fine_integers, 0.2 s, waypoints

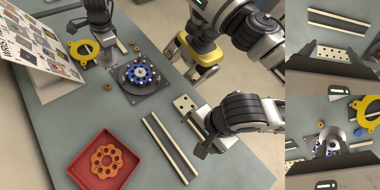R 467 -6 147, 0 0 -100, 12 -99 0, 37. L 324 400 132, 0 0 -100, 12 -99 0, 99. Base. Camera 547 384 566, -27 -37 -89, -89 45 8
46727,-583,14661,31345,1815,47,3745,32396,40014,13164,-31341,-1808,34,9945,0,0,0

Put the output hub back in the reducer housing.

42378,1811,14780,31364,1818,-18,41,32408,40015,13197,-31338,-1810,13,9945,-8,-1,4
